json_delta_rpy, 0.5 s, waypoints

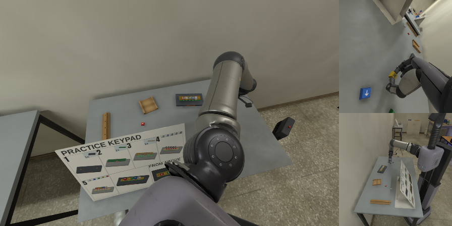R 146 -552 25, 0 0 -100, 69 73 0, 7, tips 15 25 90, 15 51 92, 6 38 53, -8 35 48. Base. Head -50 60. Camera 93 -55 676, 33 -38 -86, -76 -65 0

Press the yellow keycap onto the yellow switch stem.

{"arm": {"position": {"x": 72.1, "y": 21.4, "z": 39.5}, "rotation": {"roll": 0.0, "pitch": 0.1, "yaw": -37.2}, "grip": 0.00, "thumb": {"thumb_x": 0.4, "thumb_y": 4.9, "thumb_z": -1.9}, "index": {"index_x": 0.8, "index_y": -4.6, "index_z": -2.0}, "middle": {"middle_x": 0.0, "middle_y": -0.5, "middle_z": 0.6}, "ring": {"ring_x": 0.0, "ring_y": 0.9, "ring_z": -0.9}}, "base": {"forward": 0.1, "left": 0.0, "turn_left": 0.0}}
